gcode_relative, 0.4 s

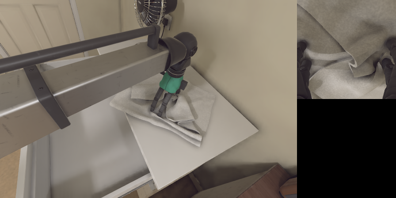R 290 -880 181, 0 -1 -100, 47 -88 1, 126, tips 18 -74 146, 18 72 146, -18 73 147, -18 -74 147. Camera 13 -608 602, 55 -37 -75, -43 -89 12

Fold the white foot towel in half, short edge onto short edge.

G91 G1 X-17.7 Y5.9 Z0.3 A0.3 B0.2 C-21.5 S126.1
M100 (middle) 0.0 1.0 -0.5
